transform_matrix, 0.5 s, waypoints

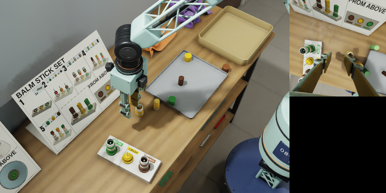R 492 -586 134, 2 0 -100, -99 -15 -2, 50. Camera 1027 -110 1194, -47 -35 -81, -61 79 1
matrix: 0.151 -0.988 0.016 0.492 -0.988 -0.151 0.001 -0.586 0.002 -0.016 -1.000 0.134; gripper: 0.050

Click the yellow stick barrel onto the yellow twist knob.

matrix: 0.151 -0.989 -0.001 0.430 -0.989 -0.151 0.000 -0.594 0.000 0.001 -1.000 0.087
